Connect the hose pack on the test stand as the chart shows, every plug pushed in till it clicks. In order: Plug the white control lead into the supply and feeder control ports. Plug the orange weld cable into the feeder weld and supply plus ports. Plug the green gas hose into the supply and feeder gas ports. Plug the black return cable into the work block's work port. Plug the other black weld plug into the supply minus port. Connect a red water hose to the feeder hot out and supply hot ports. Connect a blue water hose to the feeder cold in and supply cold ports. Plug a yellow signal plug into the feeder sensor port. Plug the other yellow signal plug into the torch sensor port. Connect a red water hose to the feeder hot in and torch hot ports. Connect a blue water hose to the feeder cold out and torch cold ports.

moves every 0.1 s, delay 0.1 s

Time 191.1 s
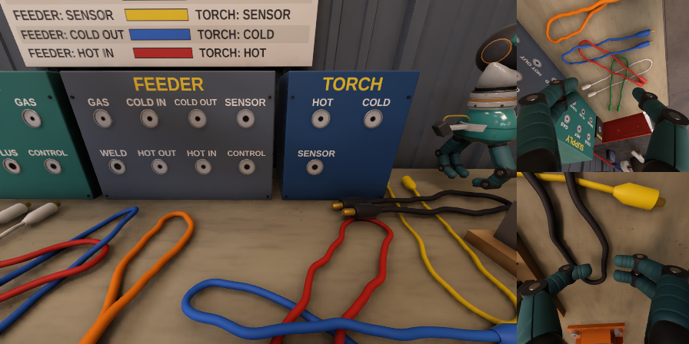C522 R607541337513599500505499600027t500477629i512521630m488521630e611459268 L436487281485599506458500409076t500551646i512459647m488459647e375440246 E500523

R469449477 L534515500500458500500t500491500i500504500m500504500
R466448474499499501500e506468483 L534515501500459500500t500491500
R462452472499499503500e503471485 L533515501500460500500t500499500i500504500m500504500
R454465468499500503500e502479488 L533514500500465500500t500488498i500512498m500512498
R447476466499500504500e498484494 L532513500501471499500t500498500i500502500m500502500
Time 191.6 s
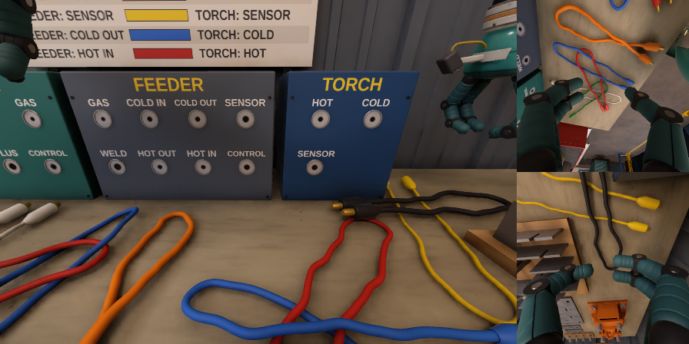C522 R589515324514599501504498600024t500479629i512520630m488520630e614442260 L454495281483598494531500405059t500541646i512465647m488465647e390440264 E500523

R443486468498499504500e493488501 L527513500501481499500t500487498i500507499m500507499
R439486472499499505500e487489507 L520508500500490500500t500501501i500494501m500494501
R436488475499499505500e481489512 L510504500500496500500
R436489478499500504500e477489515 Lt500505501
R435487483500500504500e470488518
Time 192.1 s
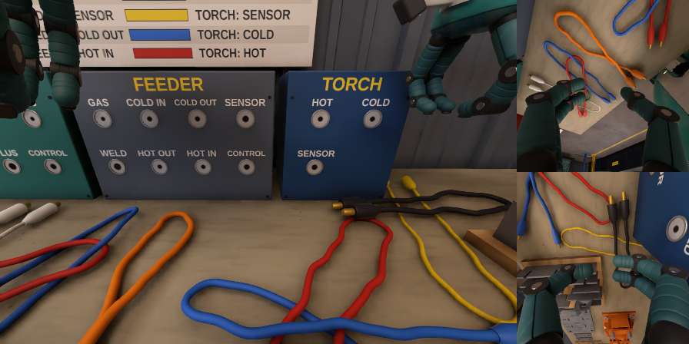C522 R556507309507600500502499600024t500479629i512520630m488520630e609435261 L465500280485598490554500416052t500535646i512466647m488466647e400440273 E500523

R435488488500499504500e465490520
R441489493500499504500e464492519
R450490496500499504500e467493515
R463494497
R474494499500500502500
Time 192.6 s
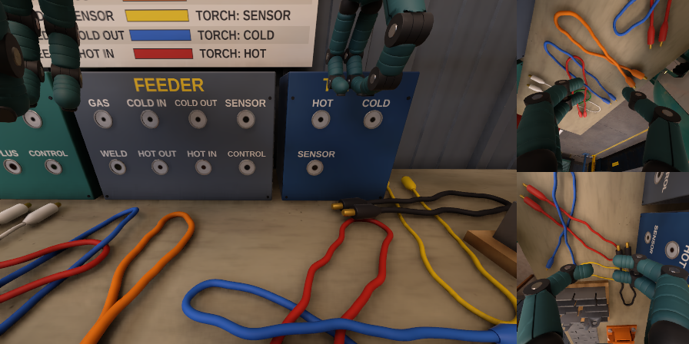C522 R525501304501600501501499600024t500479629i512520630m488520630e592430271 L465500280485598490554500416055t500537646i512464647m488464647e400441272 E500523

R487497499 L501500500
hold
hold
hold
hold
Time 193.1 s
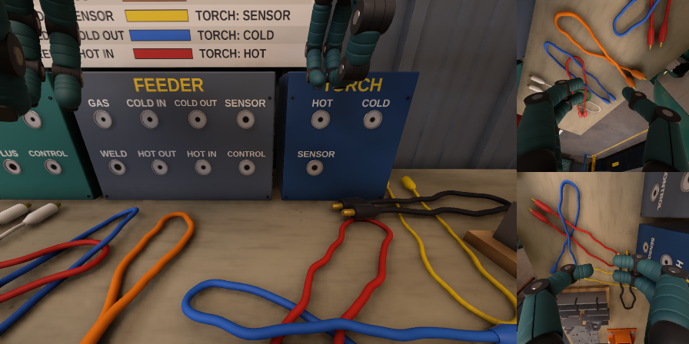C522 R520500304500600501501499600024t500479629i512520630m488520630e586429273 L465500281485598491554500416055t500537646i512464647m488464647e400440272 E500523

B499502500
B498506500
R499500500 B497510500
B497514500
B496517500
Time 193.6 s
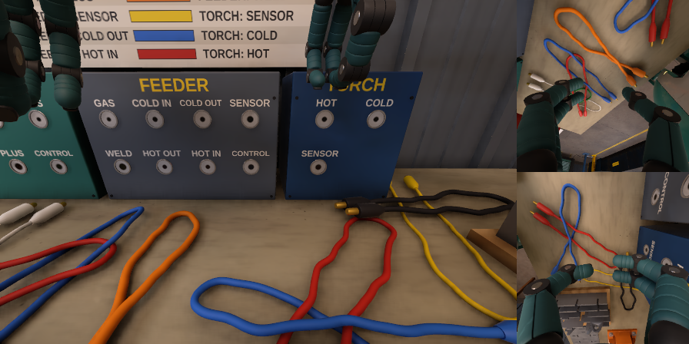C522 R520500304500600501501499600024t500479629i512520630m488520630e587429273 L465500281485598491554500416055t500537646i512464647m488464647e400441273 E500523

B494521500
B493524500
B493528500
B492530500
B491533500
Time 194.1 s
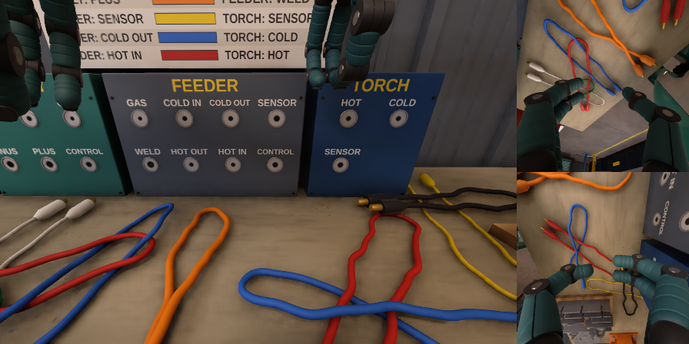C522 R520500304500600501501499600024t500479629i512520630m488520630e588429273 L465500281485598491554500416055t500537646i512464647m488464647e401441273 E500523

B491535500
B491536500
B490537500
B489538500
B489538500
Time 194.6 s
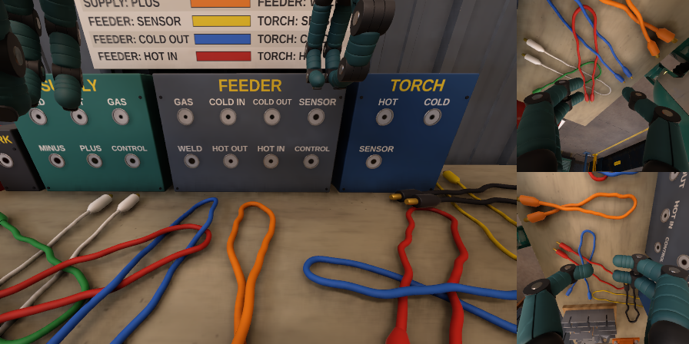C522 R520500304500600501501499600024t500479629i512520630m488520630e589429273 L465500281485598490554500416055t500537646i512464647m488464647e402440273 E500523

B490538500
B490538500
B490537500
B491536500
B491534500
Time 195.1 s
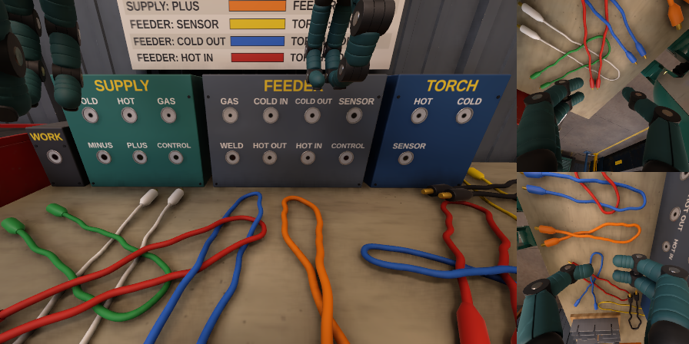C522 R520500304500600501501499600024t500479629i512520630m488520630e589429273 L465500281485598490554500416055t500537646i512464647m488464647e402440273 E500523

B492531500
B492529500
B493526500
L500500500 B494523500
B495520500
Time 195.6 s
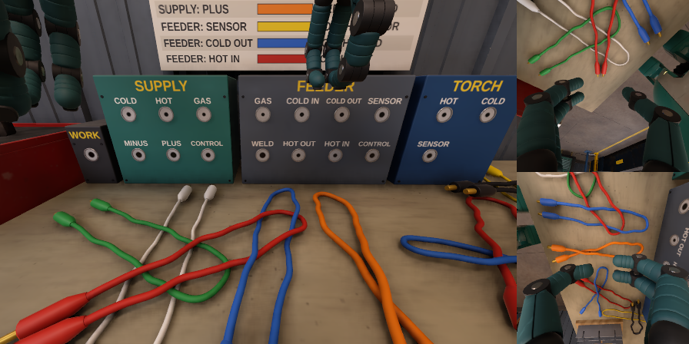C522 R520500304500600501501499600024t500479629i512520630m488520630e588429273 L465500281485598491554500416055t500537646i512464647m488464647e401441273 E500523

B496516500
B497512500
B497508500
hold
hold
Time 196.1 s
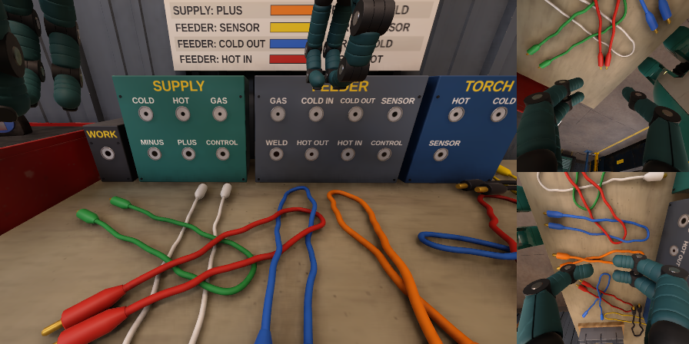C522 R520500304500600501501499600024t500479629i512520630m488520630e587429273 L465500281485598491554500416055t500537646i512464647m488464647e400441272 E500523

hold
hold
hold
hold
hold
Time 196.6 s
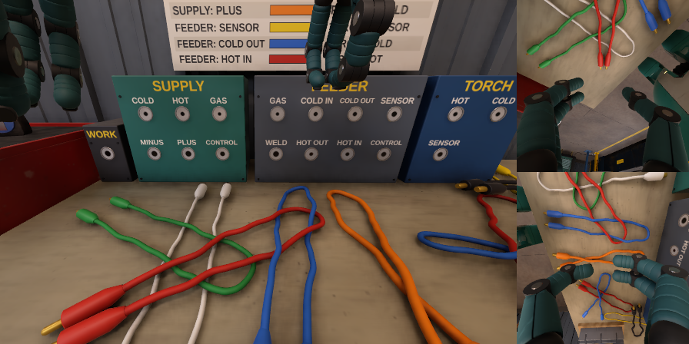C522 R520500304500600501501499600024t500479629i512520630m488520630e587429273 L465500281485598491554500416055t500537646i512464647m488464647e400441272 E500523

hold
R500506507501500500500t500499500 L500508500
R500513514502500500500t500501499i500498499m500498499 L500517500
R501522522503500500500t500499500i500500501m500500501 L500527501
R501528528505500500500t500502500i500498500m500498500 L500534501
R501535535506500500500t500504499i500497499m500497499 L499541501
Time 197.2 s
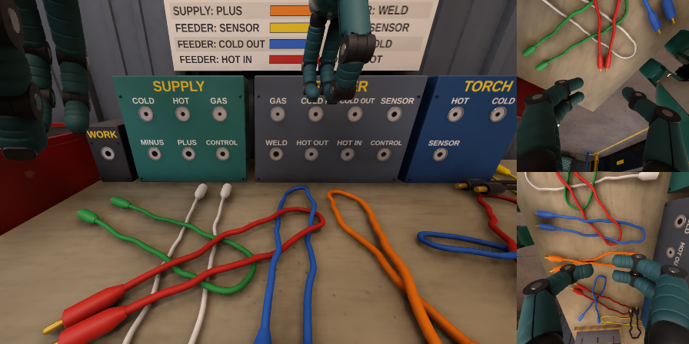C522 R520505309500600503501497600023t500479629i512520630m488519630e586432275 L465507281485598490554500416055t500537646i512464647m488464647e400444274 E500523

R501539540507500500500t500500501i500499500m500499500e489522513 L499545501
R501542542507500500500t500499501e487524513 L499543501
R501540542507499500500e486526513 L500536501
R501536537506499500500m500501500e488525511 L500527500
R501530531506500500500m500501500e489522508 L500519500
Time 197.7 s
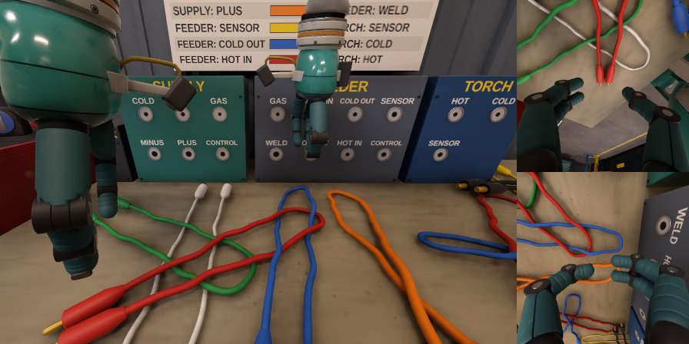C522 R521526330501599514501486599021t500480629i512519630m488518630e579445282 L464529281485598490554500416055t500537646i512464647m488464647e400456277 E500523

R501522523505500500500e492516505 L500509500
R500515515e494510503
R500509508502500501500
R500502503
hold
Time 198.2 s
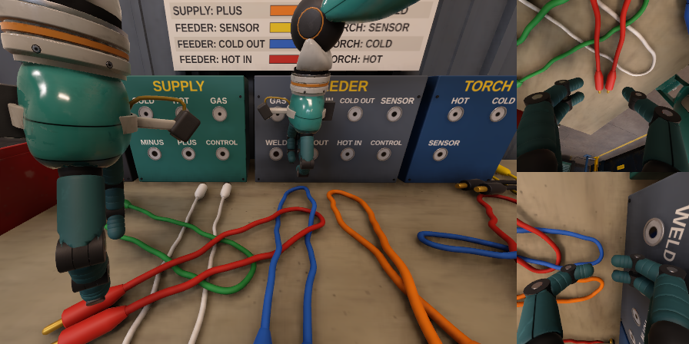C522 R522537342500598520501480598022t500480630i512519630m488519630e575453285 L464534281485598490554500416055t500537646i512464647m488464647e401459278 E500523

hold
R500508501 L496506496502500497500
R500515502 L492512493504499494500
R500522502 L489517491506499491500
R500523502500500499500 L489519490507499490500
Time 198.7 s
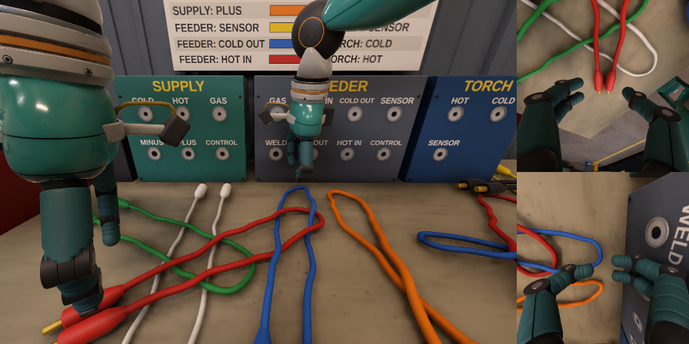C522 R522540342500598521501479598022t500480630i512519630m488519630e575455286 L463536279489599493554500416055t500537646i512464647m488464647e397460276 E500523

R500523503 L492520492505499493500
R500520504 L496519496
R501517504 L499516499500500499500
R501514505 L501514501500500499500
R501509505i500501500 L500509501
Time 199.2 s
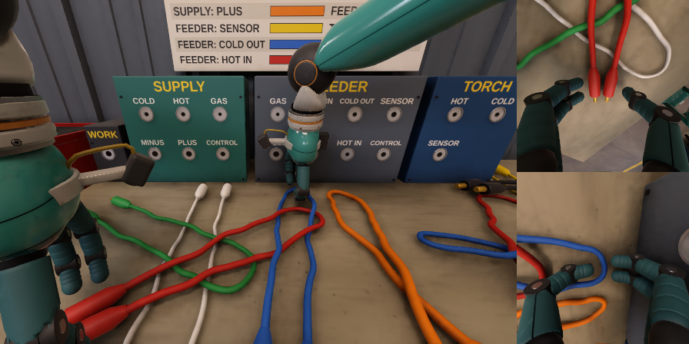C522 R522551343501598521501479598021t500480630i512518630m488518630e572462287 L460546276500600500555500417055t500537646i512464647m488464647e388466270 E500523

hold
Ri500502501
Rt500504501i500497501m500497501 Lt500495500i500504500m500504500
Rt500505500i500495500m500495500 Li500505500m500505500
Rt500505501 Lt500495500i500505500m500505500
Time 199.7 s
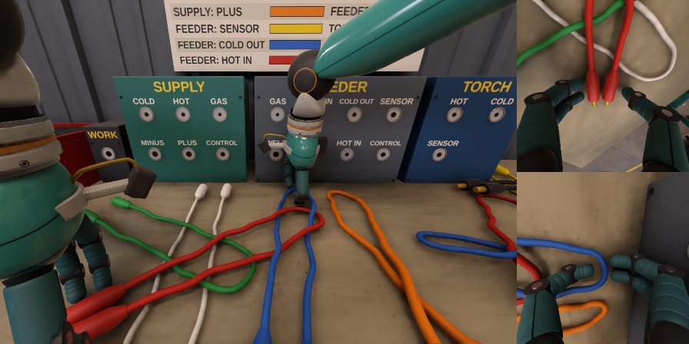C522 R522552344500598522501478598018t500481629i512517631m488516631e572463288 L460548276500600500555500417052t500535646i512466647m488466647e388468270 E500523

Rt500504501i500495500m500495500 Lt500495500i500505500m500505500
Rt500504500i500495500m500495500 Lt500494500i500505500m500505500
Rt500504500i500495500m500495500 Lt500494500i500505500m500505500
Rt500504500i500495500m500495500 Lt500494500i500506500m500506500
Rt500504501i500495500m500495500 Lt500497500i500502500m500506500
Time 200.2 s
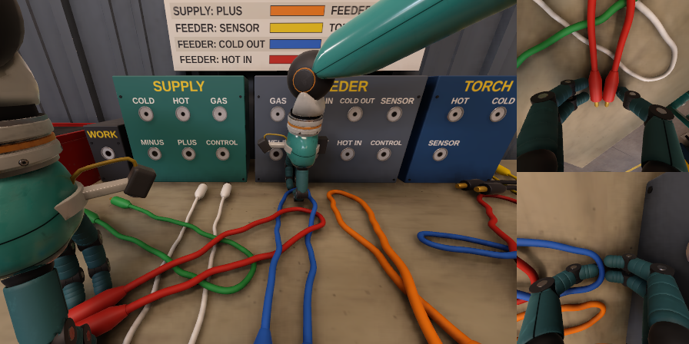C522 R522552344501598521501479598006t500486629i512509631m488510631e572464287 L460548276500600500555500417038t500527646i512472647m488473647e388468270 E500523

Rt500504500i500495500m500494499 Lt500500499i500500499m500506500
Rt500499500i500494500m500499499 Lt500496499i500503499m500502499
Ri500494499 Lt500491497i500506498m500504498
Rt500502499i500498498m500497498 Lt500487496i500509498m500506497
Rt500505498i500497497m500495497 Lt500488496m500508497
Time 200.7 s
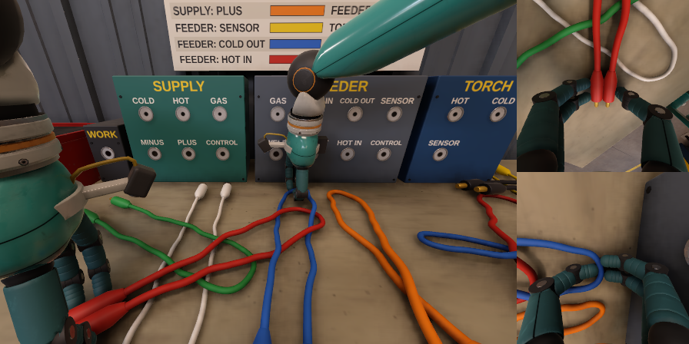C522 R522552344501598521501479598004t500486629i512505632m488509631e572464287 L460548276500600500555500417033t500525645i512475646m488475647e388468270 E500523

Rt500508497i500495497m500493497 Lt500489497m500508498
Rt500508497i500494497
Rm500493497
hold
hold
hold
hold
hold
hold
hold
hold
hold
hold
hold
hold
Li500508498
hold
hold
hold
hold
hold
hold
Lt500490497
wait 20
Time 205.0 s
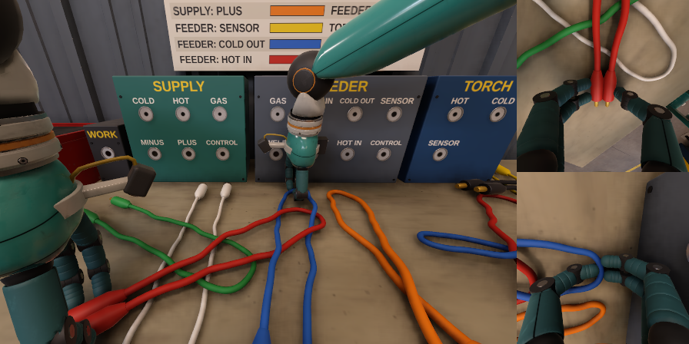C522 R522552344501598521501479598003t500487629i512506631m488508631e572464287 L460548276500600500555500417031t500524645i512476646m488476646e388467270 E500523

Lm500506499
hold
hold
Lm500507499
hold
Lt500491498
hold
hold
Lt500490497
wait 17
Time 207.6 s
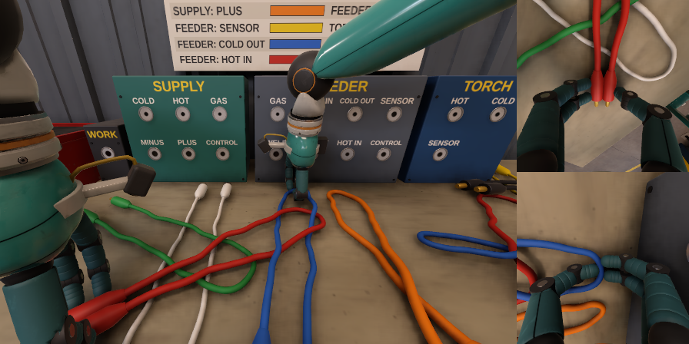C522 R522552344501598521501479598003t500487629i512506631m488508631e572464287 L460548276500600500555500417031t500524645i512476646m488477646e388467270 E500523

R501494499
R501486497e504487498
R501476494499499500500e506481497
R502471490497499500500e508480496
R504468487495499500500i500493496e510480495
R504465485493498500500e511480494
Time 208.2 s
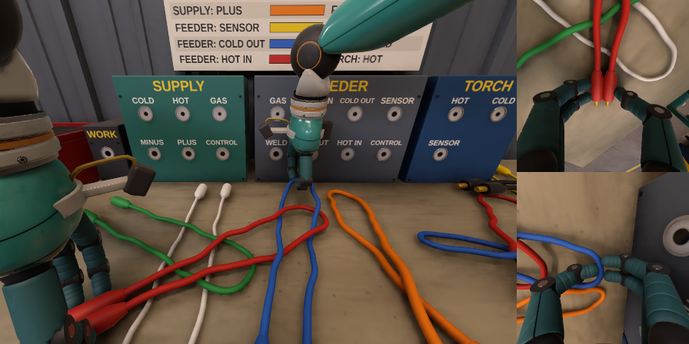C522 R523544342501598519500481598003t500487629i512506632m488508632e574457286 L460548276500600500555500417031t500524645i512476646m488477646e388467270 E500523

R505464483493497500500e511480493
R505463483494497500500e511479492
R505461484495497500500
R506462483495497499500 Lt500494499i500505499m500504499
R507461484496496499500 Lt500496499i500504499m500502499
